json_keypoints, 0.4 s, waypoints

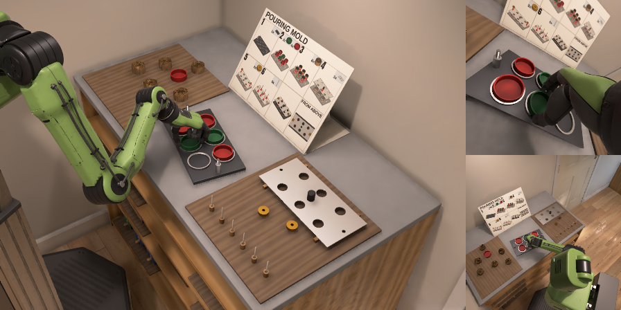R 411 -334 37, 0 0 -100, 75 -66 0, 53, tips 15 12 124, 24 81 125, 6 80 125, -10 43 56. Base. Camera -563 -1023 1120, 63 35 -69, 49 -87 1
{"arm": {"points": [411.5, -334.4, 156.7, 383.9, -310.4, 36.7, 439.0, -358.3, 36.7], "thumb": [15.3, 12.5, 124.3], "index": [24.0, 80.6, 125.5], "middle": [6.2, 80.3, 125.4], "ring": [-10.2, 42.7, 55.7]}, "base": [0.0, 0.0, 0.000]}

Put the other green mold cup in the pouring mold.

{"arm": {"points": [411.2, -333.8, 154.5, 381.1, -307.9, 34.4, 441.6, -359.8, 34.5], "thumb": [15.4, 8.4, 124.5], "index": [24.2, 84.5, 125.6], "middle": [5.9, 84.8, 125.3], "ring": [-10.2, 41.9, 56.2]}}
